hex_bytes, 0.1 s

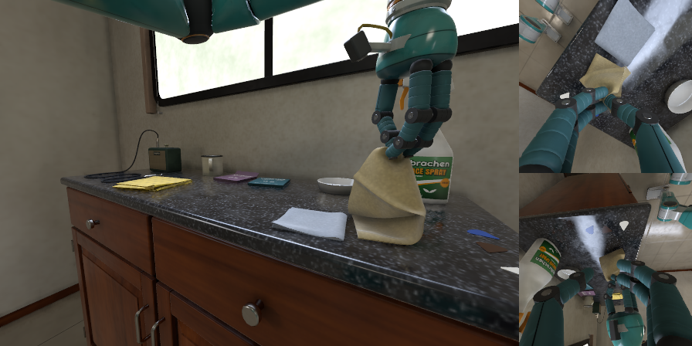R 318 -57 202, -40 86 32, -59 2 -80, 32, tips 0 -25 146, 12 24 146, -12 24 146. L 185 1 270, 3 99 10, -11 -9 99, 0, tips 0 6 146, 12 -4 147, -12 -4 146. Head 33 8. Camera 943, 0 14 99, 100 0 0

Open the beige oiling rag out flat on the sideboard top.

7D87EE815800800800BE48008008008008008008008008007F97F871E7FA7E88D4FFF800800800800800800800800800800800
